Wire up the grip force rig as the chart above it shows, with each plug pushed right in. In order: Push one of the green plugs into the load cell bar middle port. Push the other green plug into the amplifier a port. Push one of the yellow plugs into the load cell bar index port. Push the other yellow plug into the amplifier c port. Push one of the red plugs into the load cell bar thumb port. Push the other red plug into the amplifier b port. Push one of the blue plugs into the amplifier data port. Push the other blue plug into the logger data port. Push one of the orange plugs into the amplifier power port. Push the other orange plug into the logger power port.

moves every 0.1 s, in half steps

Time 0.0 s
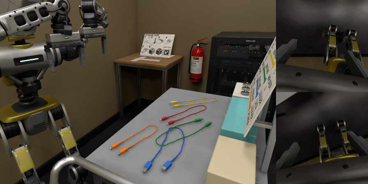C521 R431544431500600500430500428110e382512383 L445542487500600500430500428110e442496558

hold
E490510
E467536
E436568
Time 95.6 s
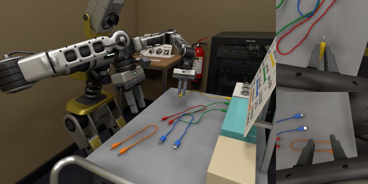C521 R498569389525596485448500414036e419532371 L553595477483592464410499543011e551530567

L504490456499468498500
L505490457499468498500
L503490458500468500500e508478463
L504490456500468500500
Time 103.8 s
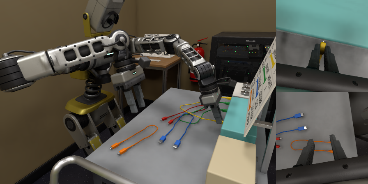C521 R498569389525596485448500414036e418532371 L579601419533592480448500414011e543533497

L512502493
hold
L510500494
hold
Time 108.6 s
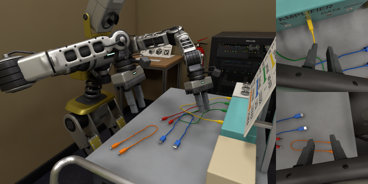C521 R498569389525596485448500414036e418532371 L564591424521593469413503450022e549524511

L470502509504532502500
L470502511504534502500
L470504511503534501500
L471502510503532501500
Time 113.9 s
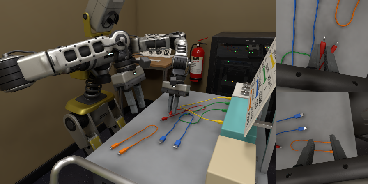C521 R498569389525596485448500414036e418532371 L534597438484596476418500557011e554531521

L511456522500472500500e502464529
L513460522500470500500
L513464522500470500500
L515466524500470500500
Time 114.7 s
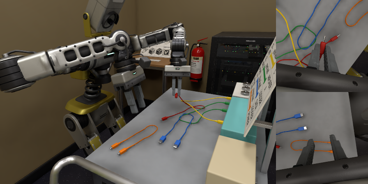C521 R498569389525596485448500414036e418532371 L541582449496596471401500515011e554520535

L532490541500470500500
L536492544500470500500
L536492544502470499500
L536492544503470501500e493490542
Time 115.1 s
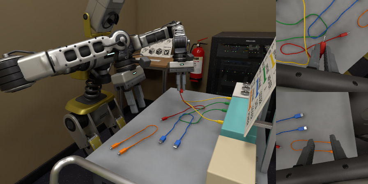C521 R498569389525596485448500414036e418532371 L548580458502596471400500492011e553519545

L536492544500470500500
L536490544500472500500
L536492544500472500500
L537492541500470500500
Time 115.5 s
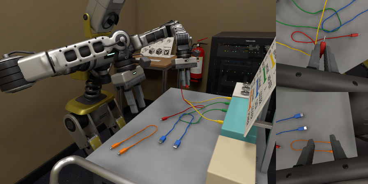C521 R498569389525596485448500414036e418532371 L556578468508596472404500471011e552518555

L536494539502470499500
L532496537502476499500
L526496531500480500500e492496526
L517496525500484500500
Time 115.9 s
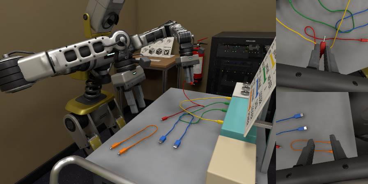C521 R498569389525596485448500414036e418532371 L563577476514596474412500453011e550518561

L512498516500490500500
hold
hold
L500500500
hold
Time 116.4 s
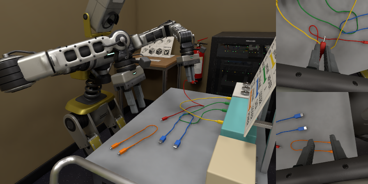C521 R498569389525596485448500414036e418532371 L564577478515596475414500449011e549518563

L501500502500498500500
L506502506500496500500
L514502512500494500500
L523504519500490500500
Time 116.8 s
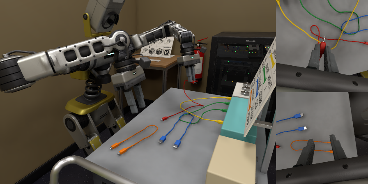C521 R498569389525596485448500414036e418532371 L566577479515596475415500447011e549518564

L531506524500488500500
L535508530500486500500
L538508536500484500500
L540508534500482500500
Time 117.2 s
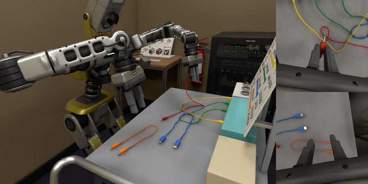C521 R498569389525596485448500414036e418532371 L573579486518596477421500438011e548521569

L539508533500482500500e493504516
L539508533499482498500
L540506534499484498500
L540508534502484499500
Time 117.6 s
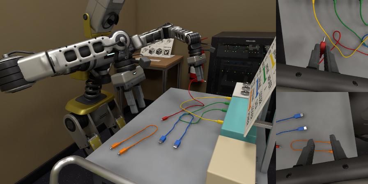C521 R498569389525596485448500414036e418532371 L582580493521595479430500428011e547523572

L540510532502484499500
L542512526500484500500
L543516521500486500500
L544522511500488500500
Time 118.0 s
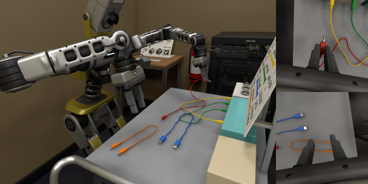C521 R498569389525596485448500414036e418532371 L591583499523596482439500421011e547525573

L542528503499492498500e510502482
L541530498499494498500
L541530498500494500500
L541530498500494500500
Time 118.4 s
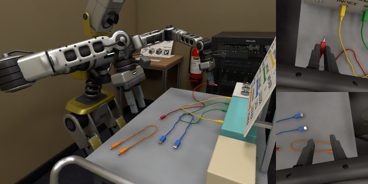C521 R498569389525596485448500414036e418532371 L600590499524596483444500417011e549526569

L542528496499494498500
L541528494499494498500
L541528494502496499500
L543528490500496500500
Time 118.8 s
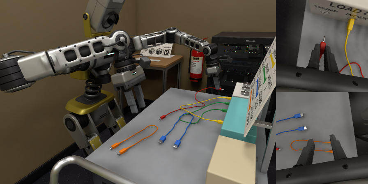C521 R498569389525596485448500414036e418532371 L609596498525596484447500415011e552529563

L543524486
L537518484
L529514487502498499500
L523510491
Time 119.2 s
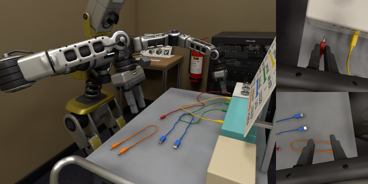C521 R498569389525596485448500414036e418532371 L617600495525596485449500414011e555532554

L515506493
L507504496
hold
hold
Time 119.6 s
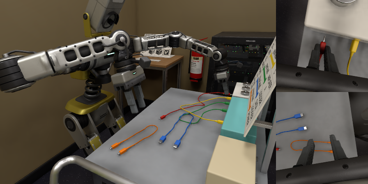C521 R498569389525596485448500414036e418532371 L619601494525596485449500414011e555533552

hold
hold
hold
L501498502
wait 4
L502500499
hold
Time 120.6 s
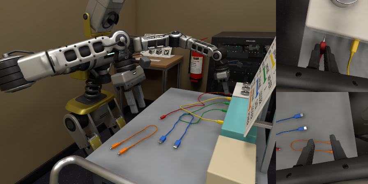C521 R498569389525596485448500414036e418532371 L620601494525596485449500414011e555533552

L501498497
L502496496
hold
L501498497
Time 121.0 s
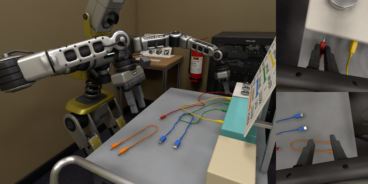C521 R498569389525596485448500414036e418532371 L620601494525596485449500414011e556533551

hold
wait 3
L502502499
hold
hold
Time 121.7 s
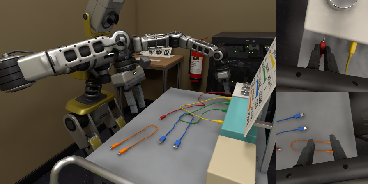C521 R498569389525596485448500414036e418532371 L620601493525596485449500414011e556533551

L502500499
Le500494496
L502500499
L503498498
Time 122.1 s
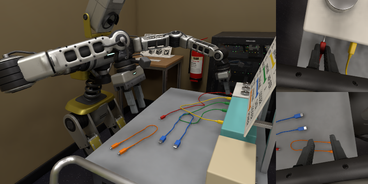C521 R498569389525596485448500414036e418532371 L621601493525596485449500414011e556533550

hold
hold
L502500499
hold
L503500498
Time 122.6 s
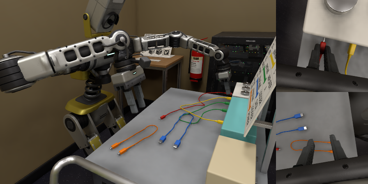C521 R498569389525596485448500414036e418532371 L621601493525596485449500414011e556533549

L503500498
L503500498
L503500498
L505500497
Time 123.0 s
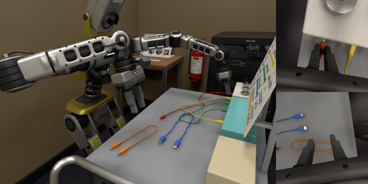C521 R498569389525596485448500414036e418532371 L621601493525596485449500414011e556533549

hold
L505500497
L505500497
L505500497497500499500
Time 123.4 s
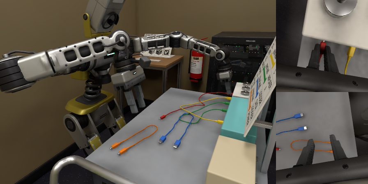C521 R498569389525596485448500414036e418532371 L622601492525596486449500414011e556533548

hold
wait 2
L503500498
L505500497
hold
